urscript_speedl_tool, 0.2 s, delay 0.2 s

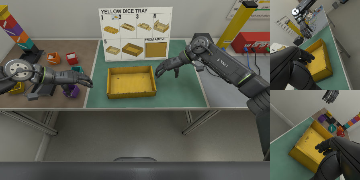R 161 509 406, -6 100 -1, -100 -6 -2, 81, tips 13 -10 103, 18 89 104, 4 89 106, -11 90 102, -23 87 86. L -231 453 290, 16 99 6, -93 17 -33, 81, tips 12 10 103, 17 -89 104, 3 -89 106, -10 -91 103, -24 -88 86. Base. Head 0 57. Camera 1425, 0 84 54, 100 0 0

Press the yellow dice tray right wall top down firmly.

speedl(in_tool([-0.026, -0.002, 0.036, 0.03, -0.03, -0.01]), a=5) # right
rq_move(0) # right
set_thumb([0.000, 0.000, 0.000]) # right
set_index([0.000, 0.000, 0.000]) # right
set_middle([0.000, 0.000, 0.000]) # right
set_ring([0.000, 0.000, 0.000]) # right
set_little([0.000, 0.000, 0.000]) # right
speedl(in_tool([0.000, 0.002, 0.000, 0.00, 0.00, 0.00]), a=5) # left
rq_move(0) # left
set_thumb([0.000, 0.000, 0.000]) # left
set_index([0.000, 0.000, 0.000]) # left
set_middle([0.000, 0.000, 0.000]) # left
set_ring([0.000, 0.000, 0.000]) # left
set_little([0.000, 0.000, 0.000]) # left
set_base([0.000, 0.000, 0.00])
set_head([0.00, 0.00])
